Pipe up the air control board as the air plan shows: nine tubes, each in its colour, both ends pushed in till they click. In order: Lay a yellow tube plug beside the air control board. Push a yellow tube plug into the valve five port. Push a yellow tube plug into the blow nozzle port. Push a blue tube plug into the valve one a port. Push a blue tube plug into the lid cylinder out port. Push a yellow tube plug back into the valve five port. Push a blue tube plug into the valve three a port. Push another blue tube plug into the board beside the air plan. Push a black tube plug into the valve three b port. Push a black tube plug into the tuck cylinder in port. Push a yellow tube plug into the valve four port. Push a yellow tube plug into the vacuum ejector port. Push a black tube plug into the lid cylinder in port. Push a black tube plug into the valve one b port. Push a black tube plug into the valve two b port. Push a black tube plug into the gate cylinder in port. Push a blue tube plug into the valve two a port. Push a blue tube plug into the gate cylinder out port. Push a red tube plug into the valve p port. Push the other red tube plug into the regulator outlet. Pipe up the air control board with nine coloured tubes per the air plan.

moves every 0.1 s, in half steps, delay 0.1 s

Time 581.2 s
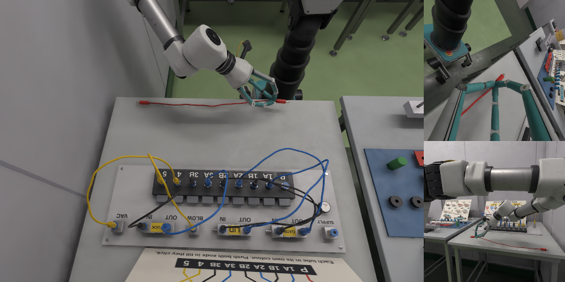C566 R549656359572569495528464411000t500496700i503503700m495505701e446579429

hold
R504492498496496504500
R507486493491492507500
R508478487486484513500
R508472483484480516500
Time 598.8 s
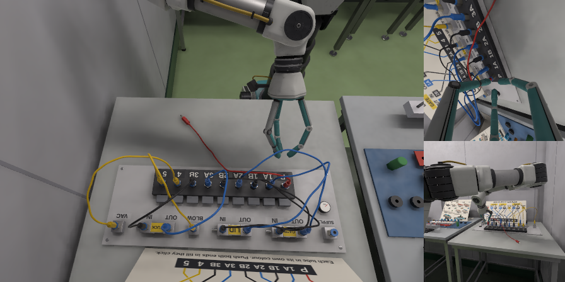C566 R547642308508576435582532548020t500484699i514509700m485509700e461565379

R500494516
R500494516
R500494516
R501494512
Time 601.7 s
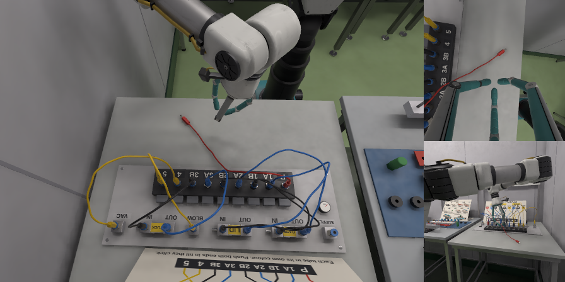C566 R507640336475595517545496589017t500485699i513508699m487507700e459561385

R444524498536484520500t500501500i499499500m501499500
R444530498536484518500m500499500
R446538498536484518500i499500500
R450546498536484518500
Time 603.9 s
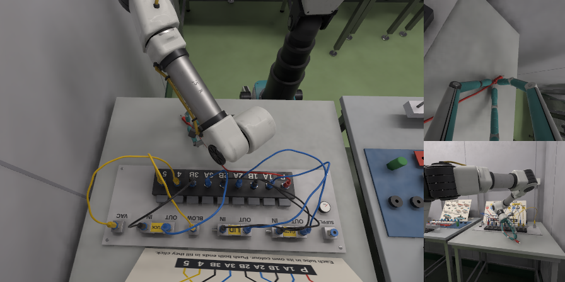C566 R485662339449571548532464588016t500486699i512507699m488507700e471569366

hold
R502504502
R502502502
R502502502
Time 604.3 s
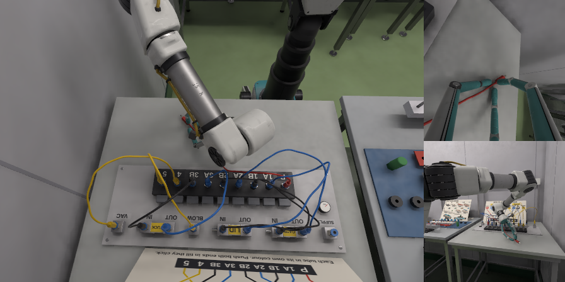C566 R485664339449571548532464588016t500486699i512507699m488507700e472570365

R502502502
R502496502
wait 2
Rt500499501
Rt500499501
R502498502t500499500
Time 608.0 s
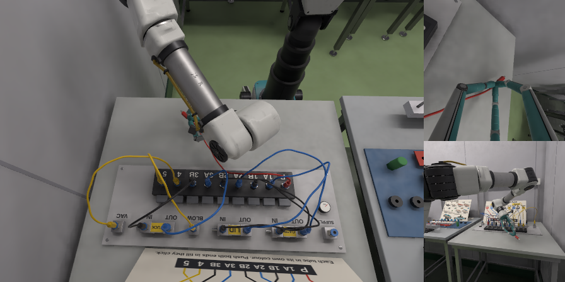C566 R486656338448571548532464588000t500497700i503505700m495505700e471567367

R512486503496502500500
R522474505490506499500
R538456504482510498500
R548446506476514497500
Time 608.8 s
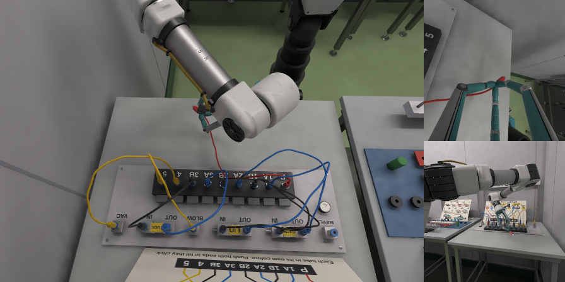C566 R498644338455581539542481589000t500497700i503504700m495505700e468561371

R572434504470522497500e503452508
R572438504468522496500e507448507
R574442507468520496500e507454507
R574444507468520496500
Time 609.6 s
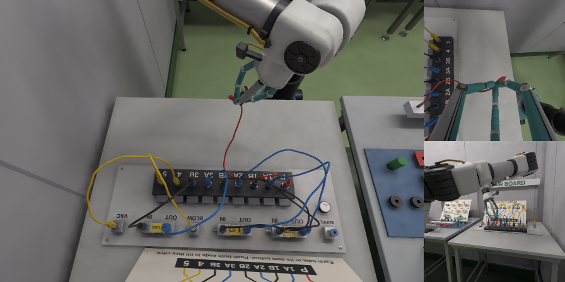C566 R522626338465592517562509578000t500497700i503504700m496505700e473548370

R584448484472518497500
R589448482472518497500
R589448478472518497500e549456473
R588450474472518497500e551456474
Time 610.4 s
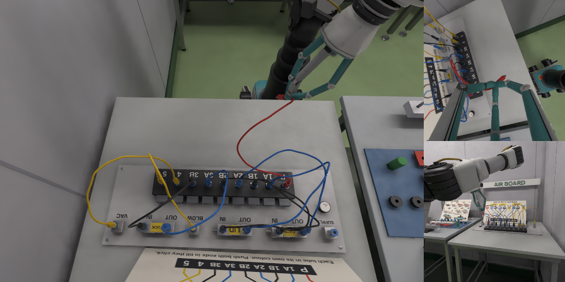C566 R549611329471595494576527559000t500497700i503504700m496506700e488535362

R573486462472518497500
R569490458472518497500
R566494451474516497500
R567496443474516497500
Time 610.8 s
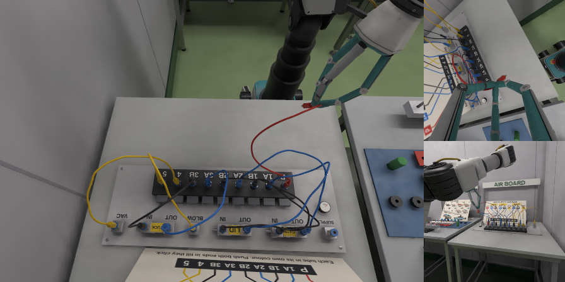C566 R562608321471594481583535544000t500497700i503504700m496506700e502530356

R568500437474514497500
R566500431474514497500
R563502427476514497500e567494476
R561502425476514497500
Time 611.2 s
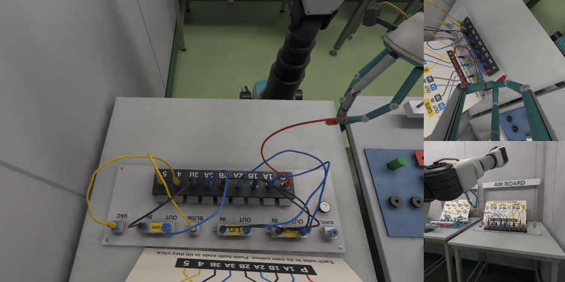C566 R573608309470591470587539531000t500497700i503504700m496506700e513529351

R554500420474514497500
R546500419474514497500t500513495i487490493m514489493
R531498419476514495500t500512496i488491494m513489494
R517500419478514495500
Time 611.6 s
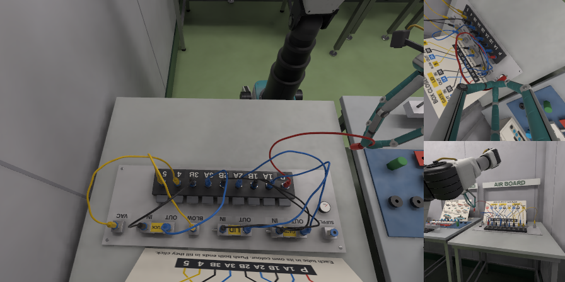C566 R581608297469587462589541519000t500497700i503504700m496506700e522529348

R506508416480510498500
R498518411484508498500e518536480
R492532411486506498500t500512495
R486542412488506499500
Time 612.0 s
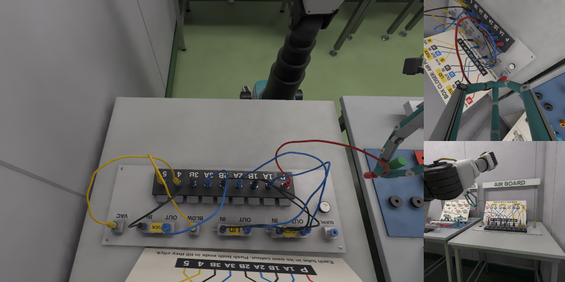C566 R583610282467583455591541509000t500496700i503504700m496506700e527532346

R483550420488506499500
R482556429488506499500
R484564446490506499500t500514495i486489493m515488493
R484570460490504499500t500512495i488491494m513490494
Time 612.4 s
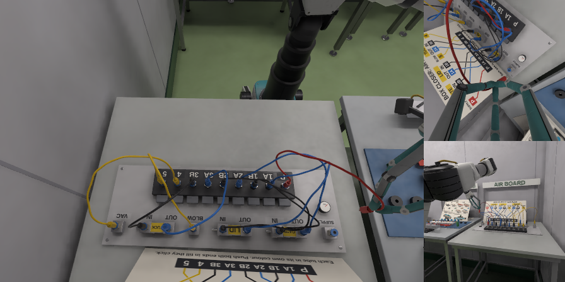C566 R580619266466580451592540502000t500496700i503504700m496505700e530541341

R489572475
R492570485
R495560493
R494546499
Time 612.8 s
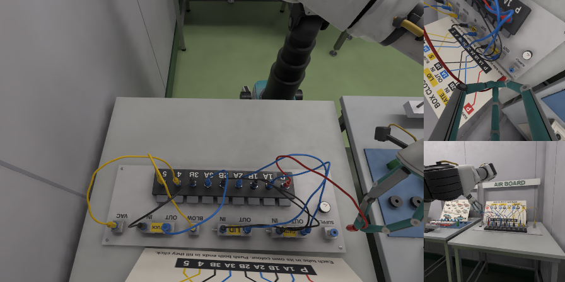C566 R578630261466579449592539499000t500496700i503504700m496505700e530546340

R498526502
hold
hold
hold
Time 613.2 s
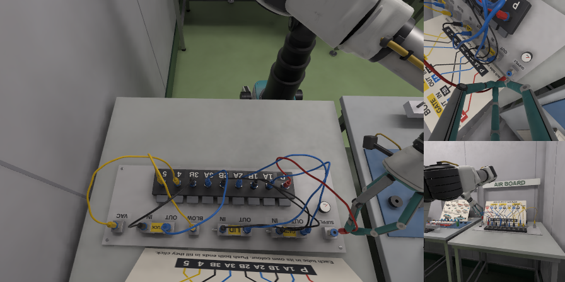C566 R577636261466579449592539499000t500496700i503504700m496505700e530550339

hold
hold
hold
hold
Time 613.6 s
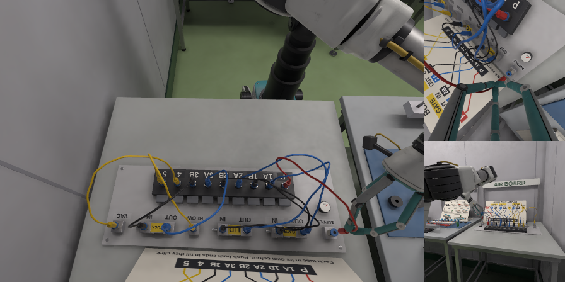C566 R577636261466579449592539499000t500496700i503504700m496505700e530550339

hold
hold
R502500502
R500504502
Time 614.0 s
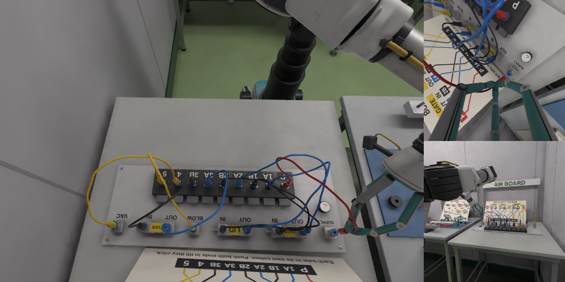C566 R577636261466579449592539499000t500496700i503504700m496505700e530550339

R500508502
R500510500500502500500
R500512500
R502512500
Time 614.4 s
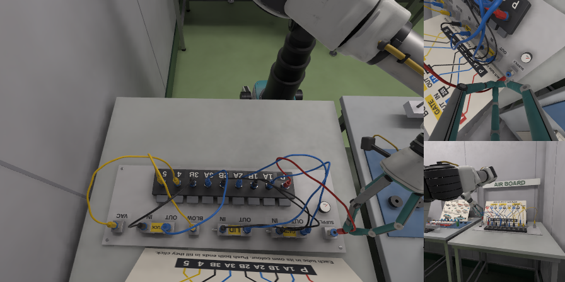C566 R577638261466579449592539499000t500496700i503504700m496505700e530550338

R502510502
hold
hold
hold
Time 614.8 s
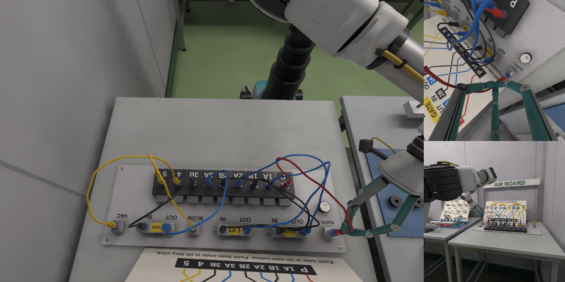C566 R577640261465579449592539498000t500496700i503504700m496505700e531552338

hold
R502498502
hold
hold
hold
R504498502
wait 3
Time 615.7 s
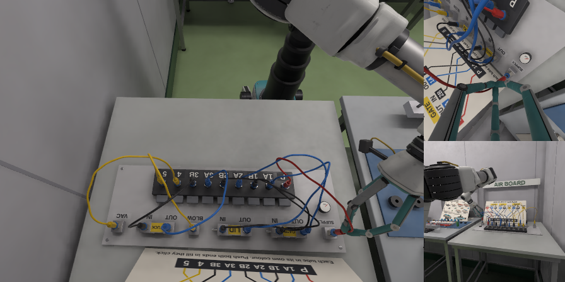C566 R577640261465579449592539498000t500496700i503504700m496505700e531552338

R502498504
R502500504
R502502504
hold
R502504502
hold
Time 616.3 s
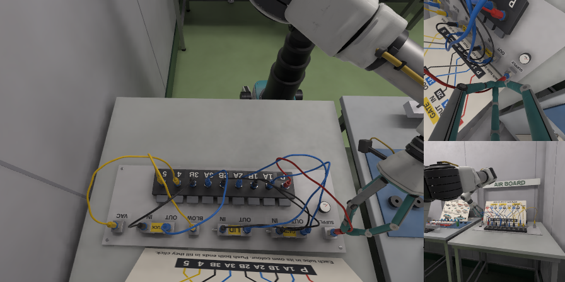C566 R577641261465579449592539498000t500496700i503504700m496505700e531552338

R502504502
R502504500
R502504502
R504504502
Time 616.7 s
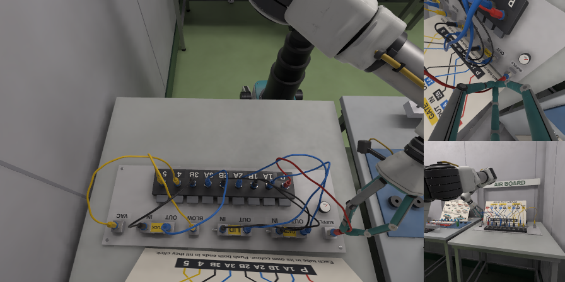C566 R577641261465579449592539498000t500496700i503504700m496505700e531553338

R504504502t500513495m513489494
R504506502t500515494i485489492m516488492
R502506502t500517493i483488491m518487491
R502498502t500519492i480487490m521485489
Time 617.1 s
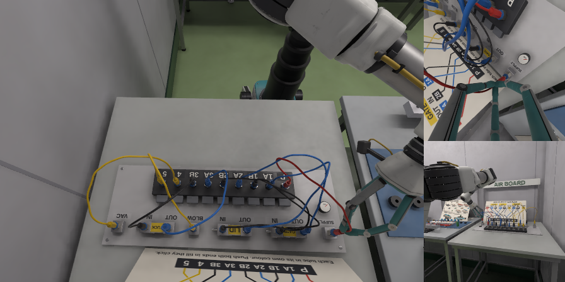C566 R577642261465579449592539498000t500496700i503504700m496505700e531553338

Rt500521491i478485488m523484487
hold
Rm523484488
hold
hold
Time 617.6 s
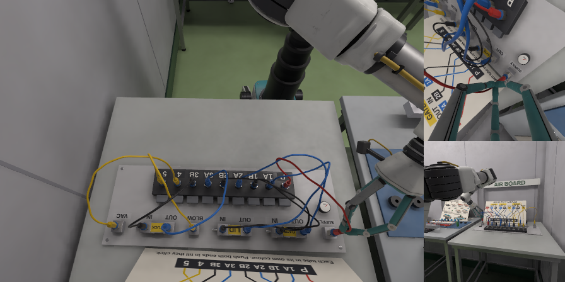C566 R577642261465579449592539498000t500496700i503504700m496505700e531553338

Rt500520492i479486489m522484489
Rt500512495i489491494m512490494
R502500502
R502502502
Rt500513496i488491495
R504504502
R502506502
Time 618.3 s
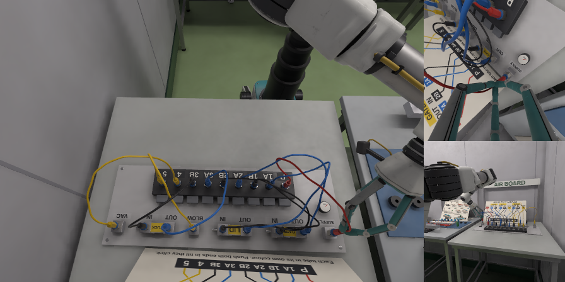C566 R577642261465579449592539498000t500496700i503504700m496505700e531553338

R502508502t500515494i486490493m515489493
Rt500517493i484488491m518487491
R502508502t500519492i481487490m520486490
R502510504t500520492i479486489m522485489
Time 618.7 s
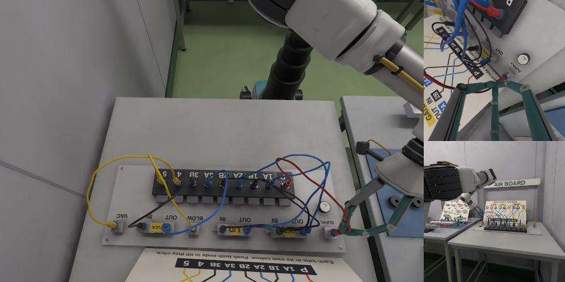C566 R577643261465579449592539498000t500496700i503504700m496505700e531554337

R502512504t500522490i477484487m525483487
R502512504t500523490i476484487m526483486
R502512502
R502514502
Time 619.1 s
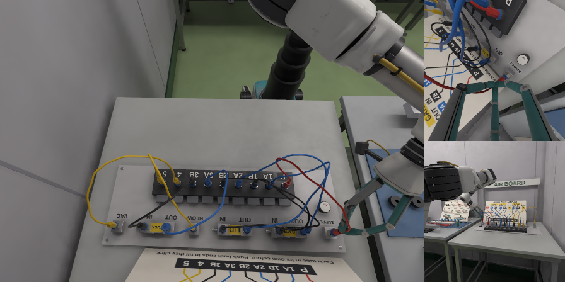C566 R577644261465578449592539498000t500496700i502503700m496505700e531554337

R502514502
R502516504
R502516504
R502518504
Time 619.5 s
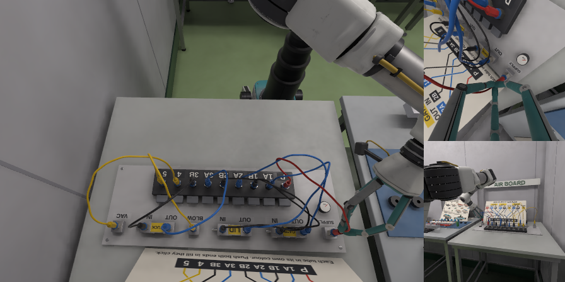C566 R577645261465578449592539498000t500496700i502503700m496504700e532555337

R502514502
R502514504
R502516504
hold
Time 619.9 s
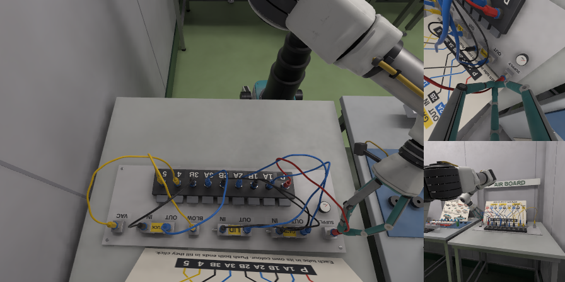C566 R577645261465578448592539498000t500496700i502503699m495504700e532555337

R502518504
R502518504
R502520504
R500518504
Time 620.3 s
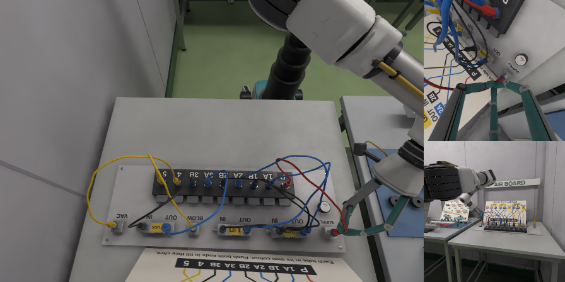C566 R578646261465578448592539498000t500495700i500503699m494502700e532555337

R500520504
R500522502
hold
hold
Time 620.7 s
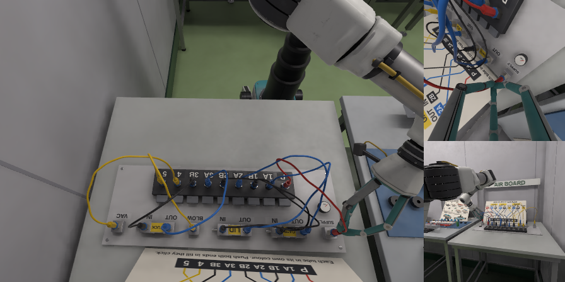C566 R578646261465578448592539498000t500495700i499503698m494501700e532556337

hold
R500518504
R500516504
R500514504
R500510504
R500508504
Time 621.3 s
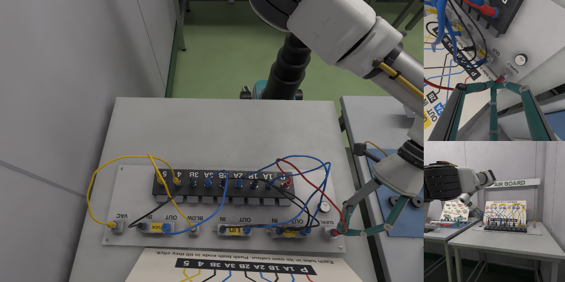C566 R578646261465578448592539498000t500495700i499503698m494501700e532556337

R500506504
R500504504
R500502504
R499500506
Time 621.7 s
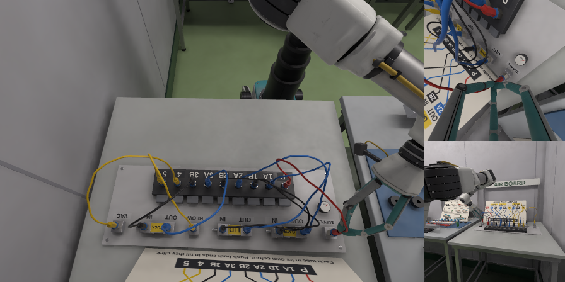C566 R578646261465578448592539498000t500495700i499503698m494501700e532555337

R500498504
R500496504
R500496504
R500496504
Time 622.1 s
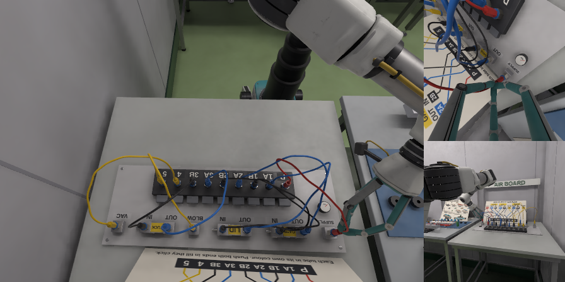C566 R578645261465579449592539498000t500495700i499503698m494502700e532555337

hold
hold
Rt500519492i486488492m522489490
R502494504t500513495i493492496m515493494
